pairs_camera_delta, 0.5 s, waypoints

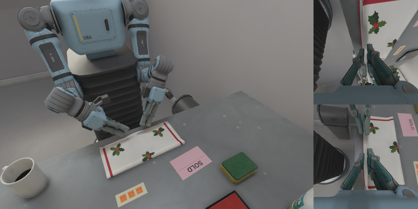R -133 94 602, 63 46 63, 43 47 -77, 7. L -47 67 641, -31 93 19, 42 31 -85, 7. Camera 504, -3 -78 -63

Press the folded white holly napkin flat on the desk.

R: position x=-47 y=-20 z=-63 rotation rx=-16.5 ry=+3.2 rz=+2.2 grip=+95 | L: position x=+56 y=-55 z=-28 rotation rx=-9.9 ry=+4.6 rz=-15.3 grip=+95
